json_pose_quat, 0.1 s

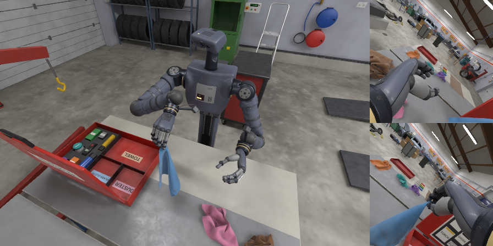R 599 -36 417, 48 -4 -87, 86 18 47, 0, tips 15 45 123, 21 58 126, 4 53 124, -13 50 122, -28 53 109. L 583 225 350, 66 -72 -22, -73 -68 0, 40, tips 15 -19 124, 21 -75 126, 4 -74 125, -13 -75 122, -27 -77 109. Base. Camera 1011 229 982, -69 -28 -67, -38 92 1
{"right": {"position": [0.599, -0.036, 0.417], "rotation": [0.206, 0.624, 0.740, 0.144], "gripper": 0.000, "thumb": [0.015, 0.045, 0.123], "index": [0.021, 0.058, 0.126], "middle": [0.004, 0.053, 0.124], "ring": [-0.013, 0.050, 0.122], "little": [-0.028, 0.053, 0.109]}, "left": {"position": [0.583, 0.225, 0.350], "rotation": [0.250, 0.715, -0.312, 0.574], "gripper": 0.040, "thumb": [0.015, -0.019, 0.124], "index": [0.021, -0.075, 0.126], "middle": [0.004, -0.074, 0.125], "ring": [-0.013, -0.075, 0.122], "little": [-0.027, -0.077, 0.109]}, "base": [0.000, 0.000, 0.000]}

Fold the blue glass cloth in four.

{"right": {"position": [0.597, -0.039, 0.417], "rotation": [0.199, 0.584, 0.772, 0.154], "thumb": [0.017, 0.058, 0.117], "index": [0.020, 0.046, 0.121], "middle": [0.004, 0.051, 0.124]}, "left": {"position": [0.583, 0.216, 0.340], "rotation": [0.254, 0.712, -0.326, 0.567], "index": [0.021, -0.074, 0.126]}}
